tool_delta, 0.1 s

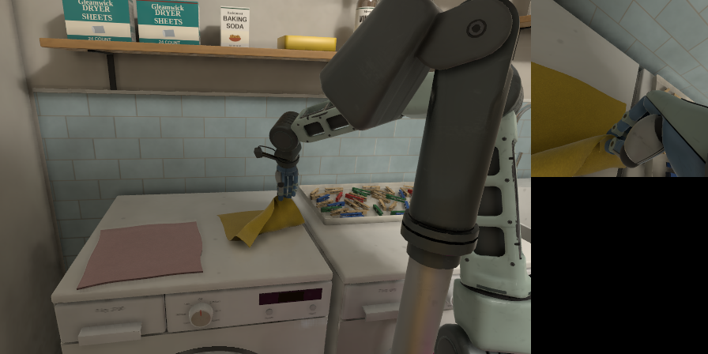R 57 354 899, -1 98 -20, 8 20 98, 0, tips 13 29 103, 18 38 104, 3 38 105, -11 38 102, -23 40 92. Camera 1294, 1 31 95, 100 -3 0

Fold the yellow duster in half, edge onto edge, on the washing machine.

R499527504504504517500t506539475i496477485m502488492r500501500l500500500
